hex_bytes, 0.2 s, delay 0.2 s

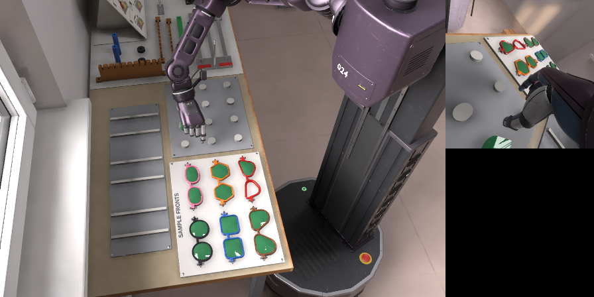R -69 1079 823, 1 100 -2, 43 -2 -90, 36, tips 12 6 105, 13 73 106, 5 36 62, -8 34 56, -18 32 50. Base. Camera 1119, 0 82 58, 100 -1 0

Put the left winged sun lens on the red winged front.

8046F983C7F17FE7AA8C6800800800800800800800800800800800800800800800800800800
